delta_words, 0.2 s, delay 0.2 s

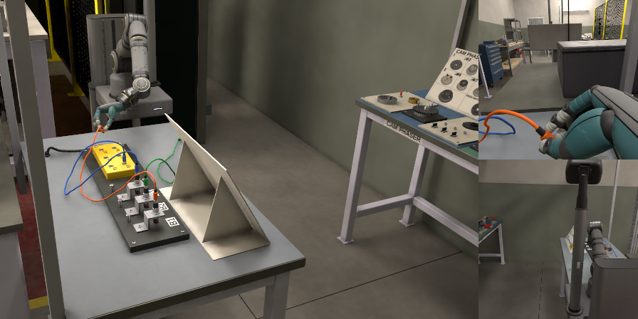R -444 681 1627, -5 65 -76, -99 -13 -4, 7, tips 13 27 105, 18 47 106, 3 47 105. Base. Camera 1702, 2 43 90, 100 -5 0

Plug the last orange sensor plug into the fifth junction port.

R right 47 down 13 near 14 tipnear 26 cw 2 tipright 4 close 7t501511496i499492497m500496498 B500500500
